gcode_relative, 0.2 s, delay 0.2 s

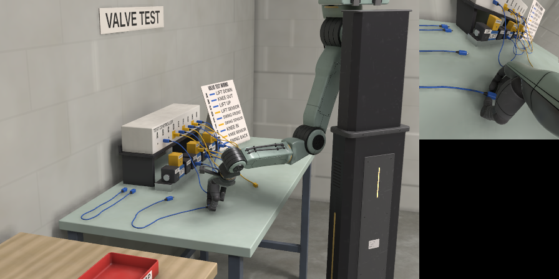R 137 499 0, 7 21 -98, 96 -30 0, 12, tips 22 34 129, 23 78 130, 8 52 87, -14 50 76. Base. Camera -1643 1250 748, 89 -38 -24, -39 -92 -1

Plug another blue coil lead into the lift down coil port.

G91 G1 X-2.0 Y-3.5 Z13.0 A0.0 B0.0 C0.0 S11.5
M100 (middle) 0.0 -0.3 1.0
